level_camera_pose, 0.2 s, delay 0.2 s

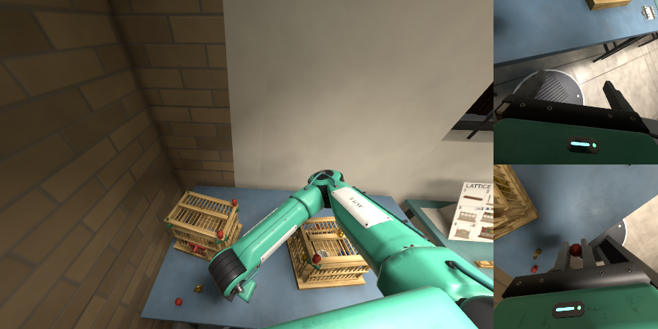R -23 641 150, 10 99 9, 85 -4 -52, 21. L -25 724 -27, 60 69 41, 75 -32 -57, 110. Base. Head -10 40. Camera 812, 0 65 76, 100 0 0
R494660288510599509585496448021 L494681243560569541575468443110 B500500500 E500500

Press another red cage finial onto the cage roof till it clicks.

R471648303497599516599505485000
